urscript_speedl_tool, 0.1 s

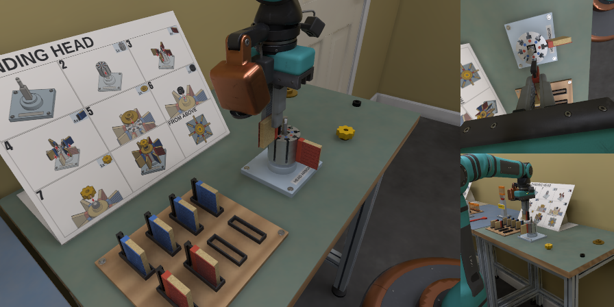R 59 264 461, 0 100 0, 77 0 -64, 10. Camera 408, -3 59 81, 100 4 0

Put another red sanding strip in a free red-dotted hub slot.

speedl(in_tool([-0.001, -0.003, 0.004, 0.00, 0.00, 0.00]), a=5)
rq_move(255)
